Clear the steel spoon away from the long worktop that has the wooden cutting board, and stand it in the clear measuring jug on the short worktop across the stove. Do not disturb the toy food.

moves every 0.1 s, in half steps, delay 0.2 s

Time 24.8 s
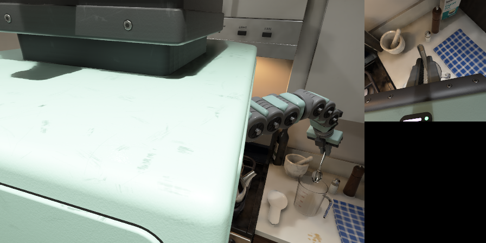C525 R660628459551578536561496421010e574566406

R505512507504504499500
R501510504
R502504502
hold
R500500500
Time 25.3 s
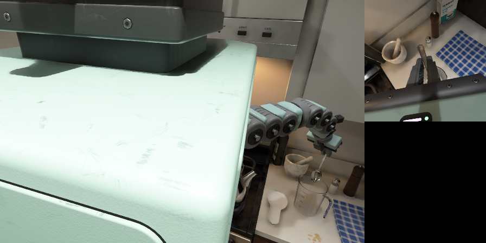C525 R662631461554576537558500418010e574568407

hold
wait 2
R500508500
R500518500
R500530500
R500540500
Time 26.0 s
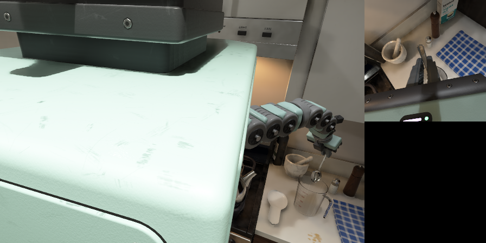C525 R662632461554576537558500418010e574569406

R500548500
R500552500
R502552500502502498500
R500554500
R498556500500500500500
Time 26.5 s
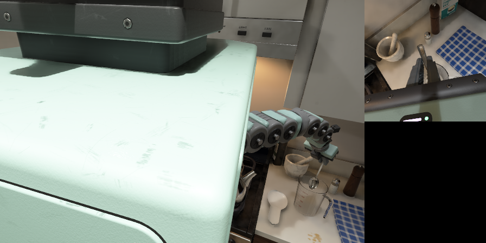C525 R663645461554575537557500418010e576576407

R500554500
R502552502
R502552500
R500552498
R500544500
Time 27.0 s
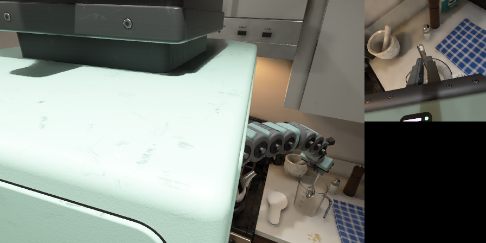C525 R663658461554575537557500418010e578587406

R499532504
R500524500
hold
R500504498
hold
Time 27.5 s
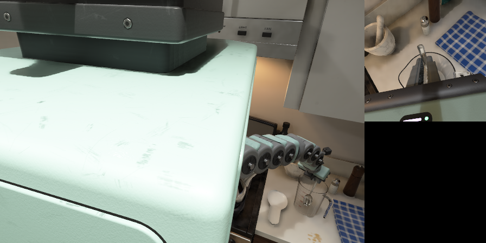C525 R662668461554575537557500418010e579594405

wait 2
R500500500
R500502500
R500504500
hold
R500502500
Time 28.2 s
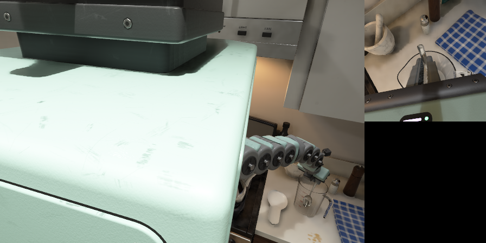C525 R662668461554575537557500418010e579594405

R500502502
R500504500
R500504500
hold
R500502502
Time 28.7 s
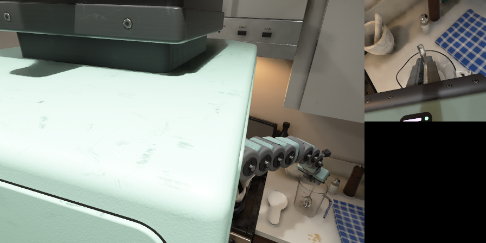C525 R663669461554575537557500418010e579595404

R500502502
R500504500
hold
R500502500
R500502500
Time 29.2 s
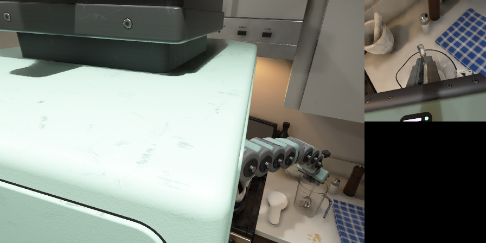C525 R662670461554575537557500418010e579596404

R500504500
R500504500
R500504500
R500500500
hold
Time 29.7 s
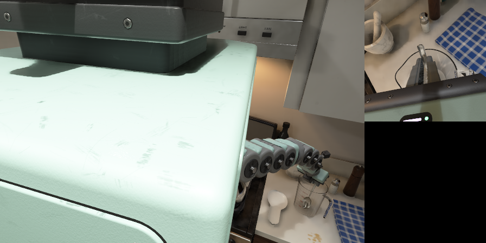C525 R663671461554575537557500418010e579597404

hold
hold
hold
hold
R500500500500500500515
R500500500500500500514
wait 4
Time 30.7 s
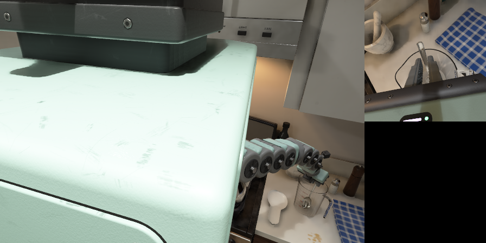C525 R662671461554575537557500418023e579596404

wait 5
R498496498
R493490495
R487480492
R481470489
R478464484e469460505
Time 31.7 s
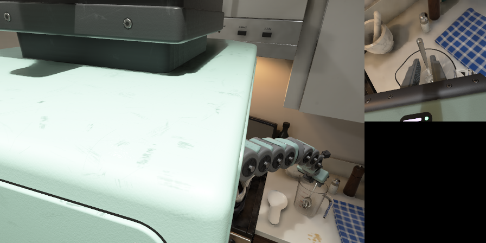C525 R661669461554575538557500418024e577593405

R472464482498500502526e467458505
R474460482
R474460484498500500540
R474464482498502500540
R474462484498502502540
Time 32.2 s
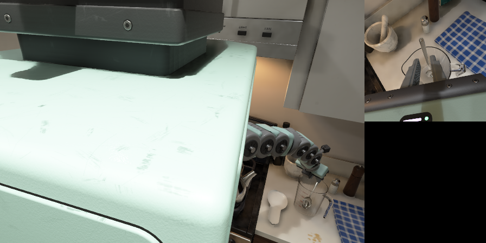C525 R655658456554575538557500418032e569581405

R482474485498502502539
R493488493e482510499
R503498496e490528500
R500500500
R500500500
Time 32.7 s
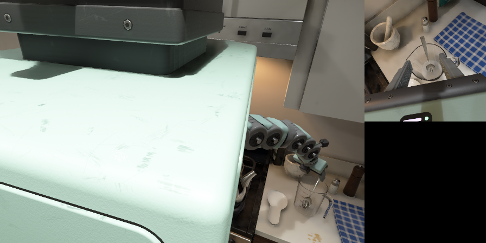C525 R651652453554575537557500418072e563579403

hold
Re492556485
Re491572480
R496502501e495562479
Re501540482
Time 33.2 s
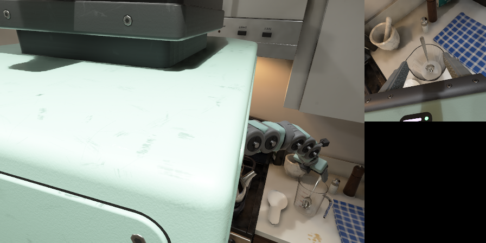C525 R652653453554576537556500417080e562587401

Re507532483
Re509530481
Re511528479
Re511526479
R498504500500498500500e511526479
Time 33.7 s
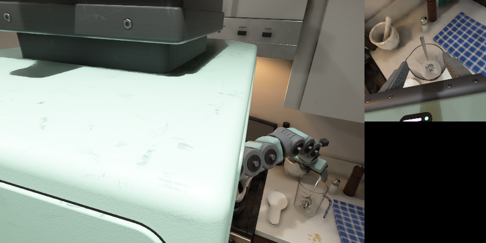C525 R651652454555575537556499417080e564596397

R500500502e513524480
Re517524480
Re517522482
Re516520486
Re513518484
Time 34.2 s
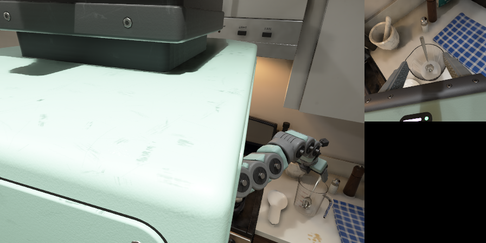C525 R651652454554575537557499418080e567602392

Re514518486
Re514518488
Re512516490
R496494497500500500530e510516487
R489476492502500500500e511508479
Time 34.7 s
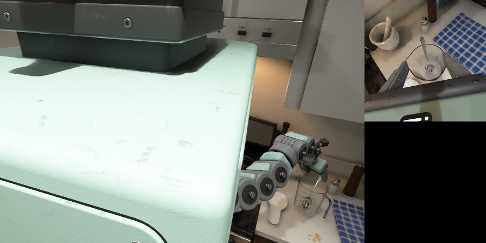C525 R651653453554575537557499418080e570607389

R484462487e508498473
R480462487e507492479
R481468489e505490483
R487474490e504492484
R493482493
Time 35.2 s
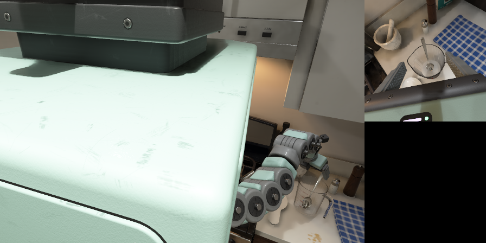C525 R647644451555575537557500418105e572607383

hold
hold
hold
hold
hold
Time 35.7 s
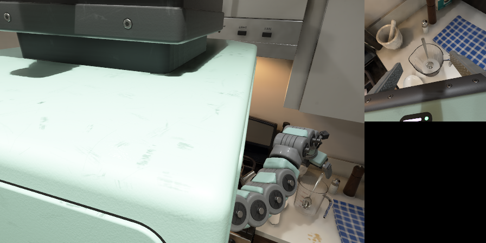C525 R646642450554575537557500418110e572606382

hold
hold
hold
hold
hold
